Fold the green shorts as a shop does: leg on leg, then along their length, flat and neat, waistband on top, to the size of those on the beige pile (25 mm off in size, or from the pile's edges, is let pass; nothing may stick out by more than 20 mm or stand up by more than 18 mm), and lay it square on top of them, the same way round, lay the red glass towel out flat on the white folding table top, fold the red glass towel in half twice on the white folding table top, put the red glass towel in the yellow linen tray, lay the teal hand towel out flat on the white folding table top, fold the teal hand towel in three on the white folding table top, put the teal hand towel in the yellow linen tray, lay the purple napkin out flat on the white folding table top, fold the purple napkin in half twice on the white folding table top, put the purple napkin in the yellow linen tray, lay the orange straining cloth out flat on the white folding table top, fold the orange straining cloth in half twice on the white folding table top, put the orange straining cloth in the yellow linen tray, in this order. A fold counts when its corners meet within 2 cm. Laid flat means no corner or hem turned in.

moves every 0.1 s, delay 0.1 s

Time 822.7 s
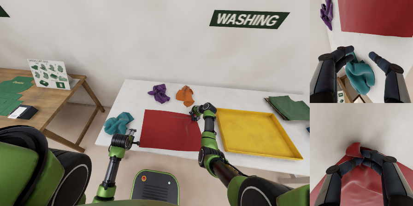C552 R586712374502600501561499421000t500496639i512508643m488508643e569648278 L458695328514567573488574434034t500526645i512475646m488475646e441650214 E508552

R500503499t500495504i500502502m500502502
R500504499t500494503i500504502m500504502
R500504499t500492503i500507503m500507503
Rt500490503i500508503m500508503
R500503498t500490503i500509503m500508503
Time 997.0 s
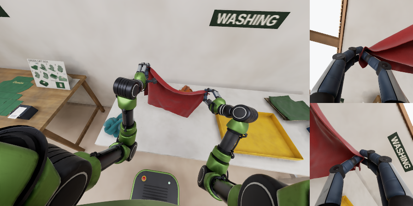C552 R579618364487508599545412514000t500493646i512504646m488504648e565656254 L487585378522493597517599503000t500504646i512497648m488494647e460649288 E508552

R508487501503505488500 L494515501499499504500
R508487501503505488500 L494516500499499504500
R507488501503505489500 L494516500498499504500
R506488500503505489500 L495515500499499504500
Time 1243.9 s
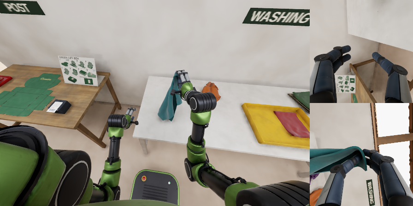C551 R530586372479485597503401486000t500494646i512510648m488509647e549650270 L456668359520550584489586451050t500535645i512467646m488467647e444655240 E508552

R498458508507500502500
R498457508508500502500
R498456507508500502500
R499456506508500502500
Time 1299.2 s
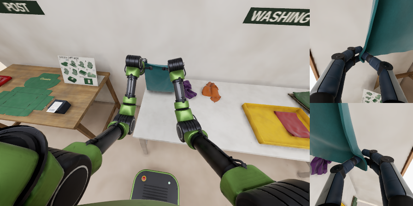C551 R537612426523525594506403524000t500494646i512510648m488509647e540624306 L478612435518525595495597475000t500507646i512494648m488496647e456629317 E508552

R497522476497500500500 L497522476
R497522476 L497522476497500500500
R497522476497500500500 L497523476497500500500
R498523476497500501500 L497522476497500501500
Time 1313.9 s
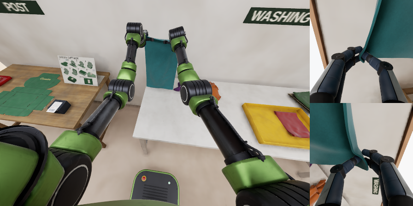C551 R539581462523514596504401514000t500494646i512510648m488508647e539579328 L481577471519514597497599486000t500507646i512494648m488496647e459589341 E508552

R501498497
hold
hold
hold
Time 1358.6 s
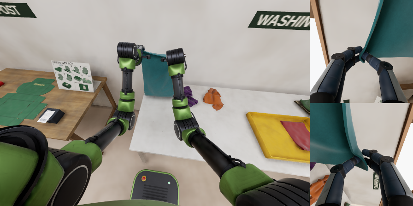C552 R535590424523512596503401512000t500494646i512510648m488508647e539625310 L477586431518513598498599487000t500507646i512494648m488496647e459628324 E508552

R499505481 L499504481499500501500
R499505481 L499505481
R499507482499500500500 L499506482
R498506482 L498507482
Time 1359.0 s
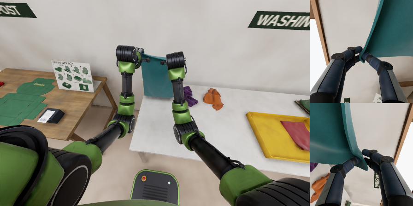C552 R535592418523513596504401513000t500494646i512510648m488508647e539629307 L477588425518514597497599487000t500507646i512494648m488496647e459631321 E508552

R498507482 L498507482
R498508482 L498508482
R498509483 L498508482
R499508483 L498508483
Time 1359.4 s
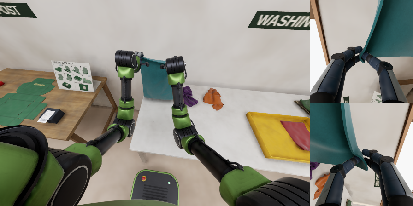C552 R534595412523514596504401514000t500494646i512510648m488508647e538632303 L476591420518514597497599486000t500507646i512494648m488496647e458635316 E508552

R499509484 L498508483
R499509484 L498509484
R498510484 L498509483
R498510484 L499510484499500500500
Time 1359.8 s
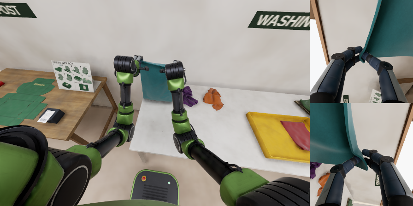C552 R533599407523514596504401514000t500494646i512510648m488508647e539636299 L475594414518514597497599486000t500507646i512494648m488496647e457639312 E508552

R498510484499500500500 L499510484
R499510484 L499510484
R499511484 L499510484499500500500
R499511484 L499511484
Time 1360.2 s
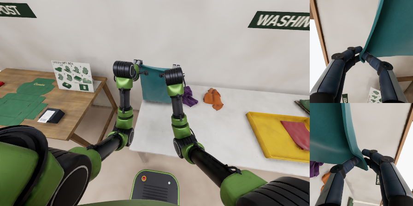C552 R533602402523515596504401514000t500494646i512510648m488508647e539640294 L475598409518515597497599485000t500507646i512494648m488496647e457643307 E508552

R498511484499500501500 L499510484
R498510484 L498511484499500501500
R498511485 L498511485
R498511485499500500500 L498512485
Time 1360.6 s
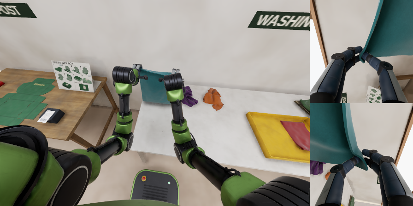C552 R532607397523516596504401515000t500494646i512510648m488508647e539643290 L474602404518516597497599484000t500507646i512494648m488496647e456646302 E508552

R499511486 L498511486499500500500
R499509488499500500500 L499510488
R500507491 L499507491
R500505494 L500504494
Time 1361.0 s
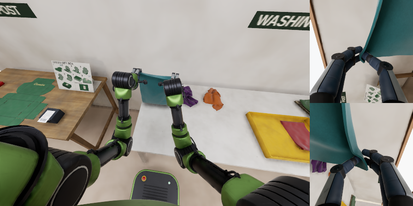C552 R531610392523517596504401516000t500494646i512510648m488508647e540646285 L473606399518517597496598483000t500507646i512494648m488496647e455649297 E508552

hold
hold
hold
hold
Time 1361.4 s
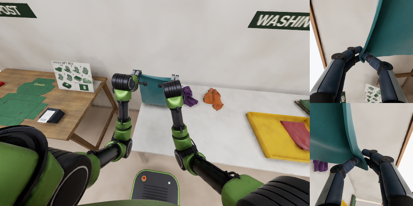C552 R531612391523517596504401517000t500494646i512510648m488508647e540647284 L473608398518517597496598483000t500507646i512494648m488496647e455650296 E508552

L500499499
R500499500 L500499500 B499500500
R501499502 L501499502 B497500500
R501499504 L501499504 B495500500
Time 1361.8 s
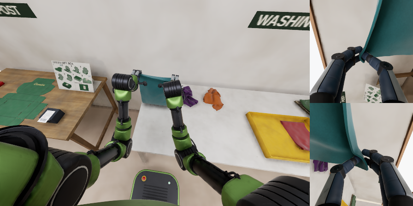C552 R531612391523517596504401517000t500494646i512510648m488508647e540647284 L473608398518518597496598483000t500507646i512494648m488496647e455650296 E508552

R502498506 L502499506 B493500500
R502498509 L502499508 B491500500
R502499511 L502498511 B489500500
R502499513 L502498513 B487500500
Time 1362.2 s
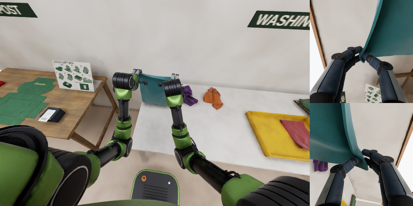C552 R530609393523517596504401517000t500494646i512510648m488508647e539643285 L472605400518518597496598483000t500507646i512494648m488496647e454646296 E508552

R503500514 L502499515 B486500500
R503499516 L503499516 B486500500
R503499517 L503499517 B485500500
R503499518 L503500518 B484500500
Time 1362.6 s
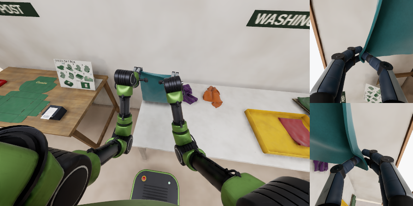C553 R537613389524517596504401517000t500494646i512510648m488508647e545645278 L479609396518517597496598483000t500507646i512494648m488496647e460648291 E508552

R504499518 L503499518 B484500500
R503499517 L503498517 B484500500
R503499517 L503499517 B485500500
R503499517 L503499516 B486500500
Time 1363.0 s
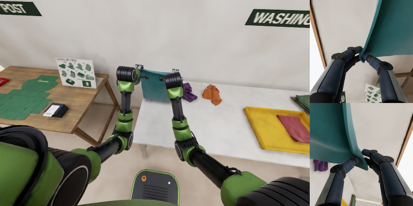C553 R535616399524517596504402517000t500494646i512510648m488508647e541645286 L477611406518518597496598483000t500507646i512494648m488496647e457648298 E508552

R503499516 L503499516 B486500500
R503500515 L503499515 B487500500
R502498512 L502498512 B489500500
R502499510 L502499509 B491500500
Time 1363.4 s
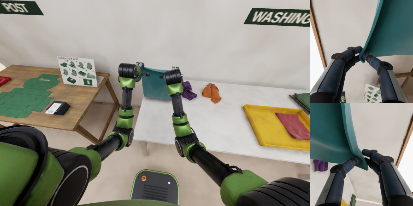C552 R532611408524517596504401517000t500494646i512510648m488508647e538638292 L474607415519518597496598483000t500507646i512494648m488496647e454642304 E508552

R502499508 L502500508 B493500500
R502499506 L502499506 B495500500
L501499504 B497500500
R501500501
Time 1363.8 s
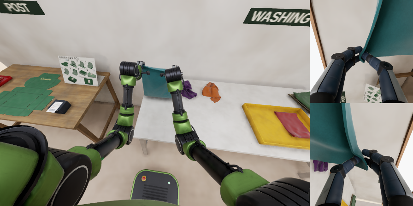C551 R533609412524517596504401517000t500494646i512510648m488508647e538634295 L475605420519518597496598483000t500507646i512494648m488496647e454638307 E508552

hold
hold
hold
hold
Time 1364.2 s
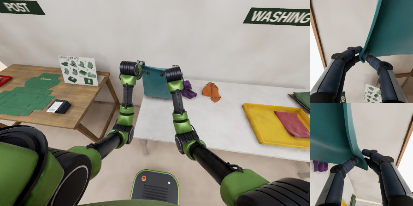C551 R533609413524517596504401517000t500494646i512510648m488508647e538634295 L475605420519517597496598483000t500507646i512494648m488496647e454638308 E508552

hold
hold
hold
hold
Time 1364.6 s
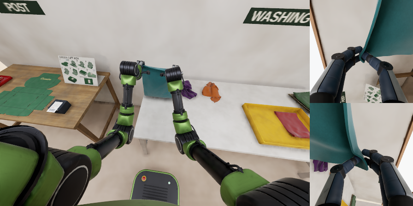C551 R533609412524517596504401517000t500494646i512510648m488508647e538634295 L475605420519517597496598483000t500507646i512494648m488496647e454638308 E508552

hold
hold
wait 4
R500502495 L500502495
R499506491499500500500 L499506491499500500500
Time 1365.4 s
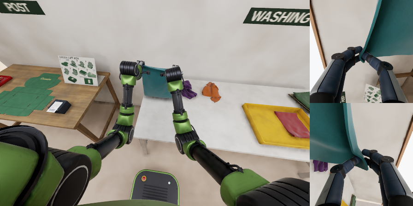C551 R533609412524517596504401517000t500494646i512510648m488508647e538634295 L475605420519517597496598483000t500507646i512494648m488496647e454638308 E508552

R498512485497500501500 L499512485497500501500
R498515481497500501500 L498515481496500501500
R498518478496500501500 L498518478496500501500
R498520478496500501500 L498519477496500501500
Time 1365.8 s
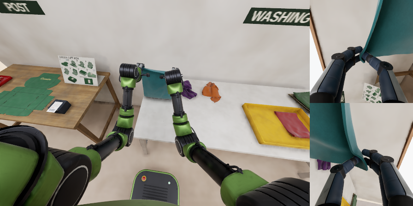C551 R532613409524520595505402519000t500494646i512510648m488508647e538637292 L474609416518520596496598480000t500507646i512494648m488496647e454640304 E508552

R498519478496500501500 L498520477496500501500
R498520478496500501500 L498520477496500501500
R498520478496500501500 L498520477496500500500
R498520478496500501500 L498520478496500500500
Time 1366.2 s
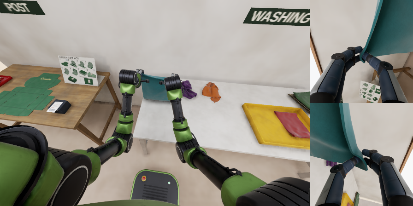C551 R532620401523525594506403524000t500494646i512510648m488508647e539641286 L474616409518525595495597475000t500507646i512494648m488496647e453644298 E508552

R498520478496501501500 L498520478496500501500
R498520478496501501500 L498521478496500501500
R497519479496500501500 L498520478496500501500
R497520479496500501500 L498520478496500501500
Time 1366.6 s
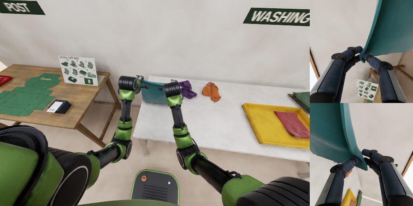C551 R531628394523529593508404528000t500494646i512510648m488508647e540645280 L473623401518530594494595471000t500507646i512494648m488496647e452648291 E508552

R497520479496500501500 L498520479496500501500
R497520479496500501500 L497520479496500501500
R497520479497500501500 L497520479496500500500
R497520479497500501500 L497520479497500500500
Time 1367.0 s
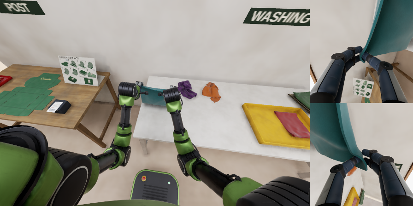C551 R529635387523534591509406533000t500494646i512510648m488508647e541648274 L472631394518535592493594466000t500507646i512494648m488496647e450651284 E508552

R497522479497500501500 L498521479497500501500
R498521480497500501500 L498521479497500501500
R498522480497500501500 L498522479497500501500
R498522480497500501500 L498522479497500500500
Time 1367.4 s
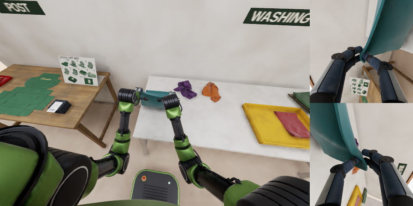C551 R528643380523538590510407536000t500494646i512509648m488508647e543651267 L471639387517538591492592463000t500507646i512494648m488496647e449653276 E508552

R498522480497500500500 L498522479497500501500
R498521479497500500500 L498521479497500501500
R498521479497500501500 L498522480497500501500
R498521480497500501500 L497522480497500500500
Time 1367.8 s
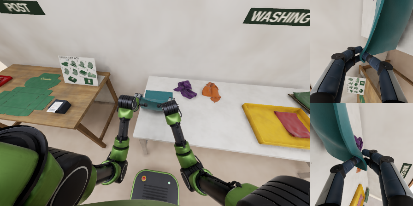C551 R527651373522541588510409540000t500494646i512509648m488508647e544653260 L470647380517542589492591459000t500507646i512494648m488496647e447655267 E508552

R498522480497500501500 L497522479497500500500
R497522481497500501500 L497522479497500501500
R497522481497500501500 L498522480497500501500
R498522481496500501500 L498522480497500501500
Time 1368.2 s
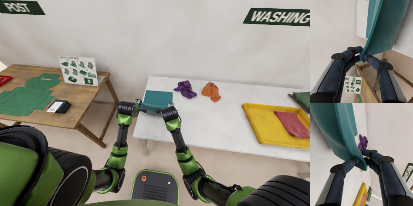C551 R526658367522544587511410543000t500494646i512509648m488508647e547655254 L469655374517545588491589456000t500507646i512494648m488496647e445656258 E508552

R498521480 L497523480497500500500
R498522480497500501500 L497523480497500500500
R497522481497500501500 L497522480497500501500
R498522481496500501500 L497522480496500501500
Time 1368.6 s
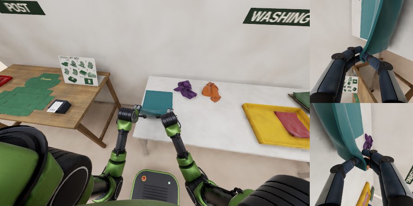C551 R526666360521548585512412546000t500494646i512509648m488508647e549656248 L468663367517548586491588453000t500507646i512494648m488496647e444656250 E508552

R498522481496500501500 L498522480
R498523481497500501500 L498523480497500501500
R497523482497500501500 L498523480497500501500
R497523482497500501500 L498522481496500501500
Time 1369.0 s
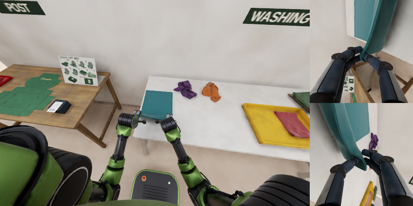C551 R525675354521552583513414550000t500494646i512509648m488508647e551656242 L467671360516552584490586449000t500507646i512494648m488496647e442656242 E508552

R498522482497500501500 L498523481
R498522482497500501500 L498523482497500500500
R498523483496500501500 L498524482496500500500
R498523483496500501500 L498523482496500501500
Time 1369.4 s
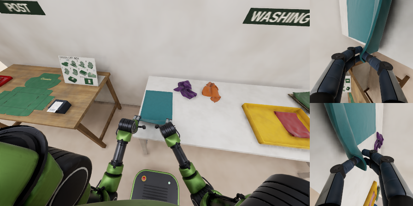C551 R524683348520555581514416553000t500493646i512509648m488508647e554656237 L466680354516555582489583446000t500507646i512494648m488496647e440655236 E508552

R498524484496500501500 L498524483496500501500
R499524484496500501500 L498525483496500501500
R499524485496500501500 L498525484496500501500
R498523486496499501500 L497525483496500501500
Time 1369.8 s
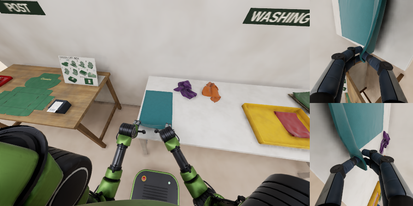C551 R523691343520559578515419557000t500493646i512509648m488508647e556656234 L465688349515559579489581442000t500507646i512494648m488496647e439654231 E508552

R498522486496500501500 L497525484496500501500
R498522486496500501500 L498525485496500500500
R499521487496500501500 L498525485496500500500
R499520489496500501500 L498524486496500501500
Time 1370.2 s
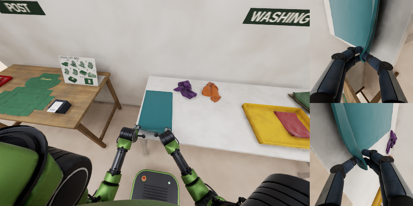C551 R524697338518563576515422561000t500493646i512509648m488508647e560653232 L466694342513563576489578438000t500507646i512494648m488496647e441649227 E508552

R499517490496500501500 L498521488496500501500
R499512493 L499516491
R499507495 L500510494
L500504496499500500500
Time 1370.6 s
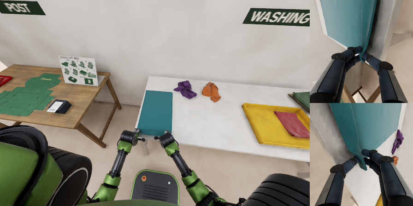C551 R524703335518566573516425564000t500493646i512509648m488508647e561653231 L466702339513566574488575435000t500507646i512494648m488496647e441649225 E508552

L500501498
hold
hold
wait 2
L500500501
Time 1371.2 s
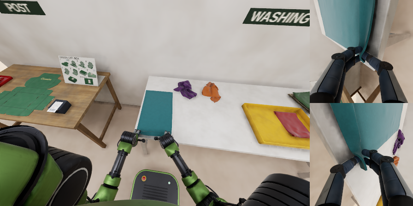C551 R524704334517566573516425565000t500493646i512509648m488508647e561653231 L466703338513567573488574434000t500507646i512494648m488496647e441649224 E508552

hold
hold
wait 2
R501500498 L500500498
R501500497 L500500497
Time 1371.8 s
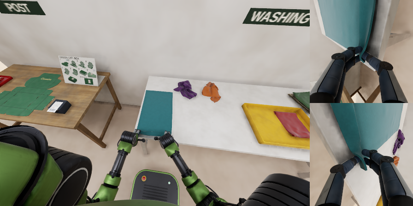C551 R524704334517566573516425565000t500493646i512509648m488508647e561653231 L466703338513567573488574434000t500507646i512494648m488496647e441649225 E508552

R500500496499500500500 L499501496
R500500495 L499501495
R500501494 L499501494
R500502493 L499500494
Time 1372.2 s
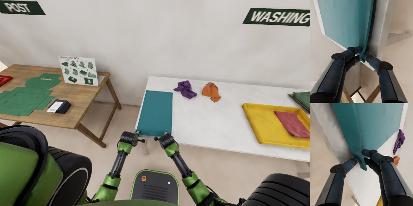C551 R524704333517567572516426565000t500493646i512509648m488508647e561653231 L465704337513567573488574434000t500507646i512494648m488496647e441648224 E508552

R500501494 L499500495501500500500
R499501495 L500500496
L500500497
L500500498
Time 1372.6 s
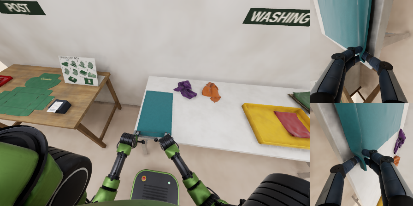C551 R524704332517567572516426565000t500493646i512509648m488508647e562653229 L465704336513567573488574434000t500507646i512494648m488496647e440648222 E508552

hold
hold
R501498501t500513493i500487495m500490495 L500498501t500487493i500512494m500509495
R501496503t500507496i500492497m500494497 L501496503t500493496i500507496m500504497
R502493506t500492499i500505499m500506499 L501493506t500507499i500493498m500491499
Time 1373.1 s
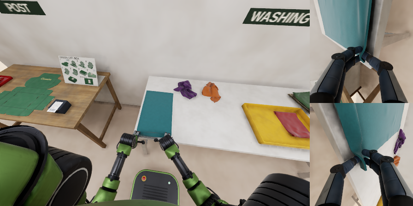C551 R524704332517567572516426565000t500493646i512509648m488508647e562653229 L465704335513567573488575434000t500507646i512494648m488496647e440648222 E508552

R502492507t500496499i500500499m500502499 L502491507t500502500i500498499m500496500
R502492507t500488499i500510499m500511500 L501492507t500511500i500489498m500487500
R502493506t500482500i500516500m500516500 L501493505t500518500i500483499m500481500
Rt500485500 L501496503t500517500i500483500m500483500
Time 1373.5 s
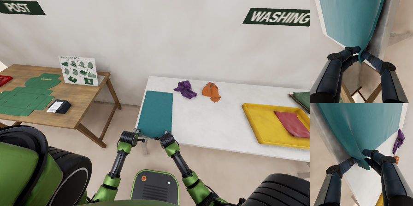C551 R524702334517567572516426565011t500485645i512513646m488514646e561653231 L465702338513567573488575434008t500513645i512488646m488488646e441648224 E508552

Lt500511500i500489501
Ri500504500m500504500
R500499499
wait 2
R500499498 L500499497
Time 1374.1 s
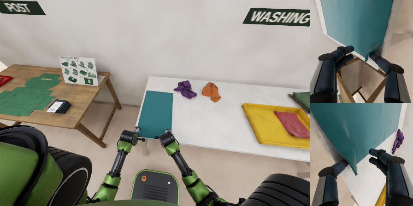C551 R524701335517567572516426565036t500473645i512526647m488526646e561653231 L466701339513567573488575434036t500527645i512474647m488474646e441649225 E508552

R500499496 L500500495
R499500494 L499500492
R499500492m500501500 L499500491i500499500
R499500490 L499499490
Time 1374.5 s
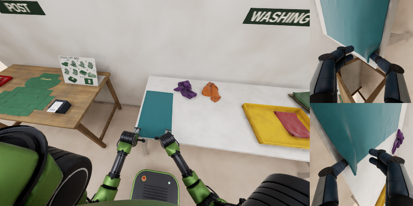C551 R522704333518567572517426565036t500473645i512526647m488526646e558656230 L464704337514567573487574434036t500527645i512474647m488474646e437652224 E508552

R499499490t500499500i500501500 L499499489t500501500m500499500
R499499490 L499499489i500499500
R499499490i500502500m500501500 L499499490i500499500
R499499489t500499500i500501500 L499499492t500501500
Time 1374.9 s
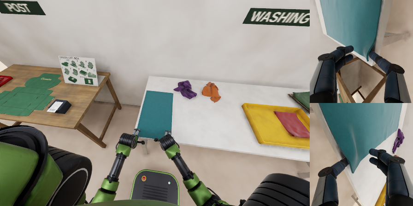C551 R524701330517567572516426565038t500472645i512527647m488527646e563652229 L465701333513567573488575434038t500528645i512473647m488473646e440647220 E508552

R499500489t500499500i500502500m500502500 L498500492t500501500i500498500m500499500
R499500489i500501500 L498500492
R499500489t500499500i500501500 L499499493t500502500m500498500
R499499489t500499500i500501500 L499499494t500501500
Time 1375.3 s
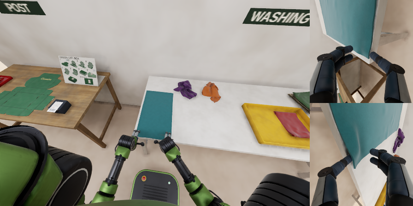C551 R523701327517567572516426565040t500471645i512528647m488528646e565652227 L465701331513567573488575434040t500529645i512472647m488472646e439646218 E508552

R499499489t500498500m500501500 L499499494t500502500i500499500m500498500
R499499489i500501500 L499500494
R498499489i500501500 L500500495
R498499491 L500499496
